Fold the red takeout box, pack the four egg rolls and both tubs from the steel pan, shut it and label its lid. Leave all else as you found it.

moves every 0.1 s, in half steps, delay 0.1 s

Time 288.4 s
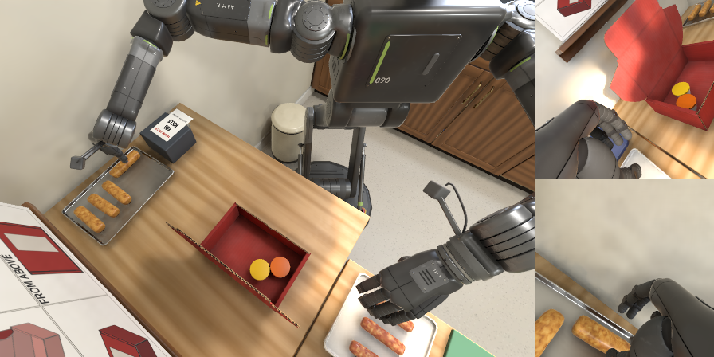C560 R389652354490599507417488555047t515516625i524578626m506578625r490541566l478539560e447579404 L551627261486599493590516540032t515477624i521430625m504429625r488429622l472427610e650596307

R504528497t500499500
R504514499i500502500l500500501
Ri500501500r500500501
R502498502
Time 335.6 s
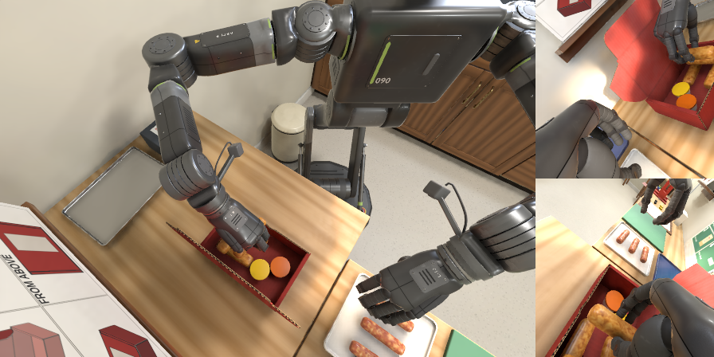C560 R490640289500600500580500440023t514530624i523568625m506568625r490543556l478542551e448591375 L551627261486599493590516540032t515477624i521430625m504429625r488429622l472427610e650596307

R500502502
hold
hold
hold
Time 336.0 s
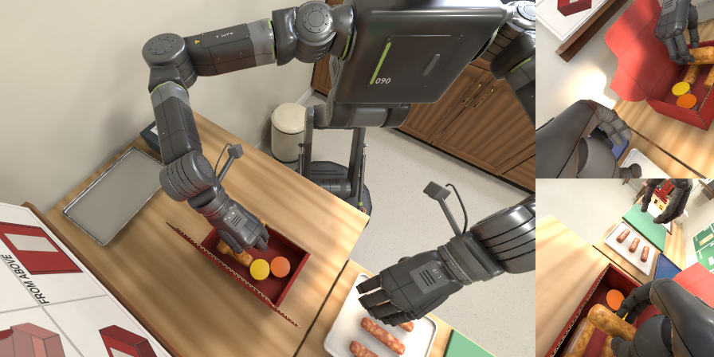C560 R490641289500600500580500440023t514530624i523568625m506568625r490543556l478542551e448591375 L551627261486599494590516540032t515477624i521430625m504429625r488429622l472427610e650596307

hold
R500522498503498504500
R497546492503498506500
R495552493
R495544493500500502500e504506487
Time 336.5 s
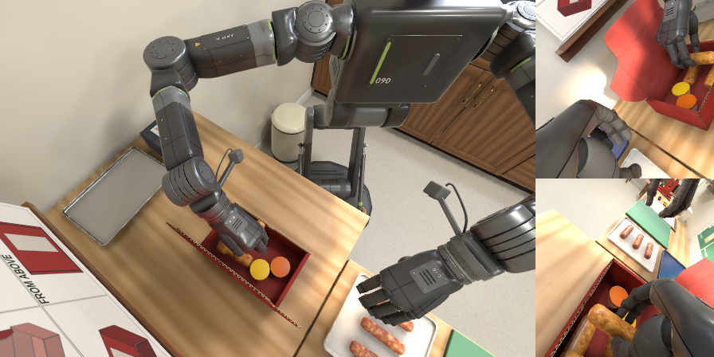C560 R490646289498600502581503441023t514530624i523568625m506568625r490543556l478542551e448593374 L551627261486599493590516540032t515477624i521430625m504429625r488429622l472427610e650596307

R498532498500500502500
R498520500
R500512502
hold
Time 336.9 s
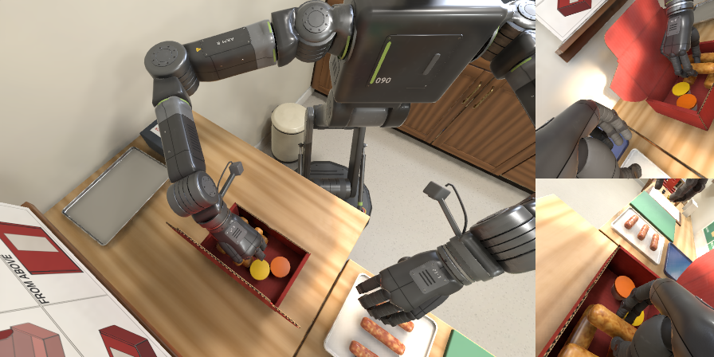C560 R488654287497600502581504441023t514530624i523568625m506568625r490543556l478542551e449594372 L551627261486599494590516540032t515477624i521430625m504429625r488429622l472427610e650596307

hold
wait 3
R503494504
hold
hold
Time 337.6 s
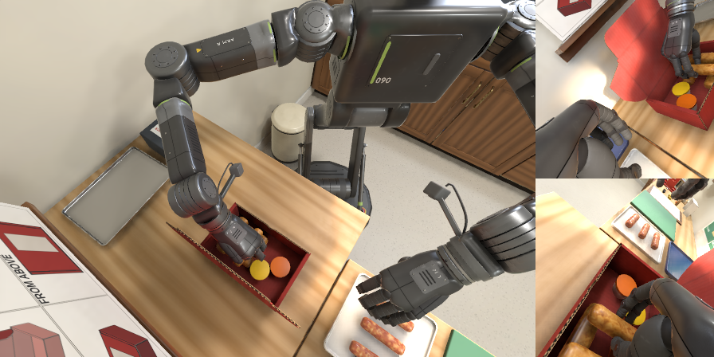C560 R488654288497600502581504441023t514530624i523568625m506568625r490543556l478542551e449594372 L551627261486599494590516540032t515477624i521430625m504429625r488429622l472427610e650596307

R502496502
hold
R502498502
R502504502
R500510502
hold
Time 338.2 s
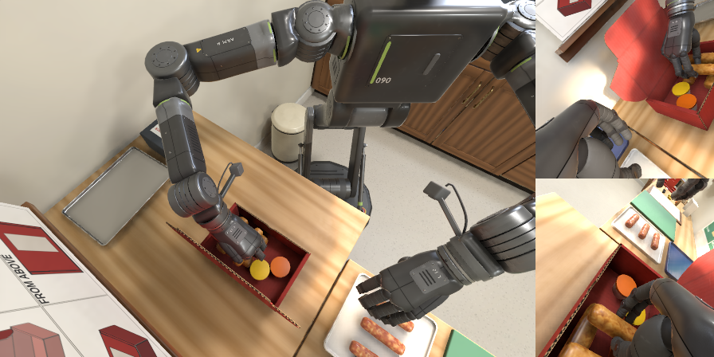C560 R488655288497600502581504441023t514530624i523568625m506568625r490543556l478542551e449594372 L551627261486599494590516540032t515477624i521430625m504429625r488429622l472427610e650596307

R502500502t501509498i500496499m500493498
hold
hold
Rt501507498i500497499m500496498
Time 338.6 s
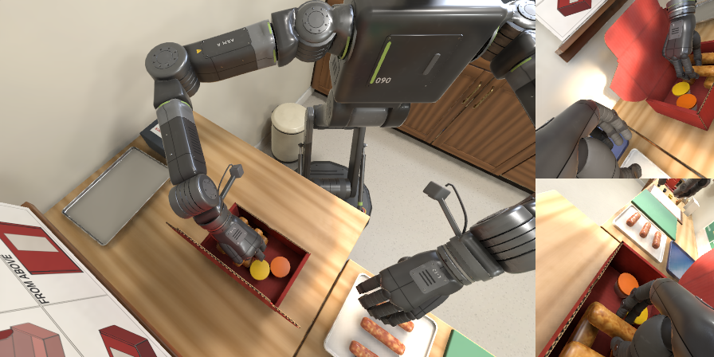C560 R488656288497600502581504441023t515530624i523568625m506568625r490543556l478542551e449595372 L551627261486599494590516540032t515477624i521430625m504429625r488429622l472427610e650596307

Rt500503500i500499500m500499500
Rt499500500i500501500m500501500
Rt500499500i500502500m500502500
Rt500499500i500502500m500502500
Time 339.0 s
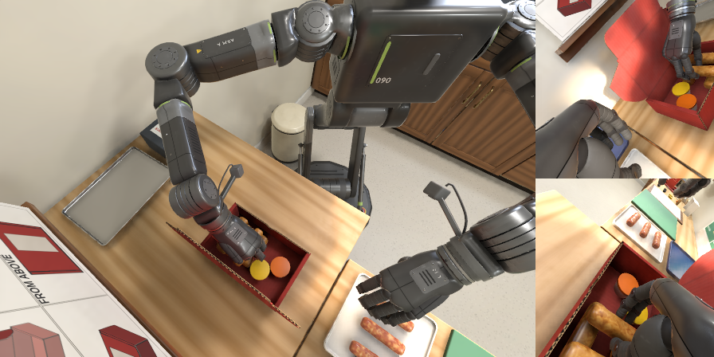C560 R488656288497600502581504441025t515529625i524568625m506568625r490543556l478542551e449595372 L551627261486599494590516540032t515477624i521430625m504429625r488429622l472427610e650596307

Rt500498500i500503500m500502500
Rt500496499i500504500m500503500
Ri500502500
Ri500499500m500501500
